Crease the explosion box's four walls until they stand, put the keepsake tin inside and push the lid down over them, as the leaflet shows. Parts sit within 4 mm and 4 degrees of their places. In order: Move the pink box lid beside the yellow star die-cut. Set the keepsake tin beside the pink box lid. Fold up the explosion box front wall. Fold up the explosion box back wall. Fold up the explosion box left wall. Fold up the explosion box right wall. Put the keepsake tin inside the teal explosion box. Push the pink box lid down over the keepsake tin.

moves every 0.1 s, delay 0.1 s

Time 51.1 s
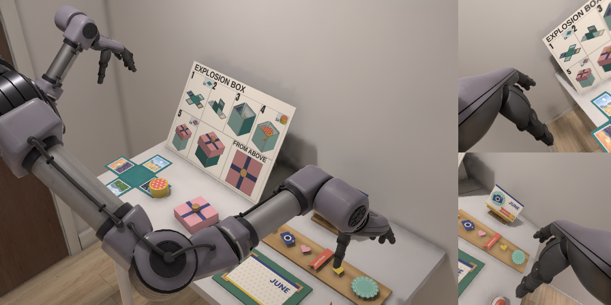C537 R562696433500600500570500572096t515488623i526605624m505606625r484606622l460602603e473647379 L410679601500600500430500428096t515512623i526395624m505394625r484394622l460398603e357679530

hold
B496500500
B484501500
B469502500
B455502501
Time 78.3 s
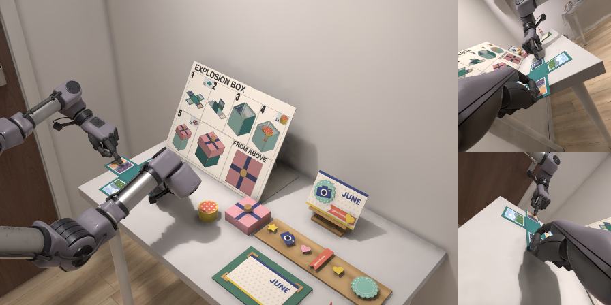C537 R446742527486597522451474583000t533578594i526610621m505540564r489537558l473536554e410701442 L399742577523597487416526547000t533422595i526394624m505460564r489463559l473464555e331692528

R499510500 L500510500
R499513500 L500513500
R499512500 L500511500
R501507497 L501507498i500497498
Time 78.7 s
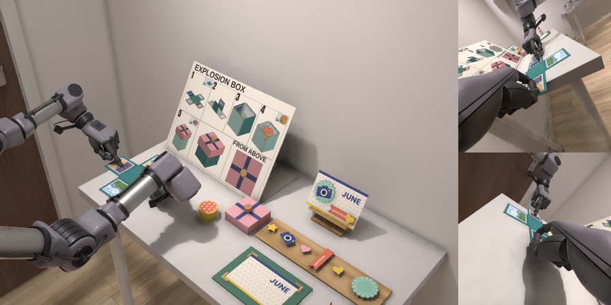C537 R445746527486597522451474583000t533578594i526610621m505540564r489537558l473536554e410701442 L400746577523596487416526547000t533422595i526392623m505460564r489463559l473464555e332691528

R504504492500499499500 L504506492500501501500i500498497
R507503484500498499500 L508505484500502501500
R512502477499497500500 L513505476501503501500i500499497
R515503471499497500500 L515504473501503501500
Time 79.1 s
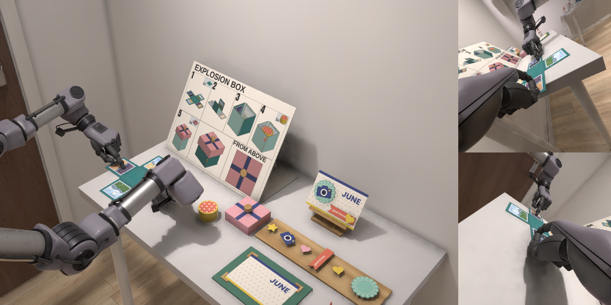C537 R447747524486596523449473582000t533578594i527613620m505540564r489537558l473536554e411702440 L402747573523596486417527549000t533422595i527389620m505460564r489463559l473464555e333692527

R516502470499497499500 L517502472500503501500i500499499
R515502471499497500500i500495502 L516501473500503501500i500502501
R515502470499496500500 L516501472500504501500
R516501471499496500500i499494503 L516501472500504501500
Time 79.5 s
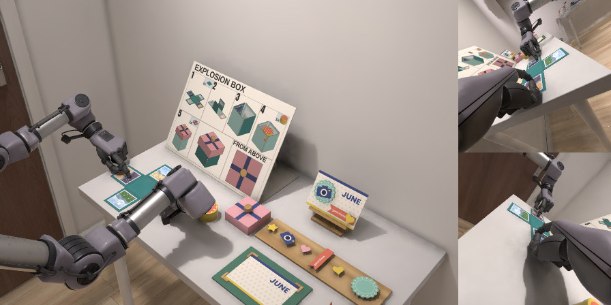C537 R454747512485596522446473579000t533578594i527614620m505540564r489537558l473536554e416705432 L409747562522596486419526553000t533422595i527388619m505460564r489463559l473464555e335698520

R516501471499496500500 L516502473500504500500
R516502471499496500500i499493503 L516502474500503500500i500503502
R515502471499496499500 L515501472500503501500
R515502471499497499500i499492503 L515501471501504501500
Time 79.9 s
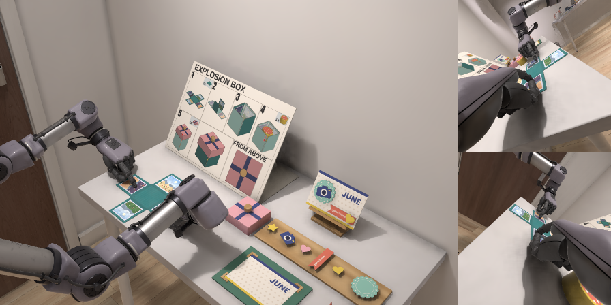C537 R460747502484596522442473577000t533578594i527613620m505540564r489537558l473536554e422706425 L415747553522596484422527556000t533422595i527388620m505460564r489463559l473464555e339701513

R516503470499497500500i499493503 L516502472501504501500
R514503474499497500500i499493503 L514502476500503501500i500503502
R510502480499497499500 L510502482500502501500i500504502
R505502488 L504502488
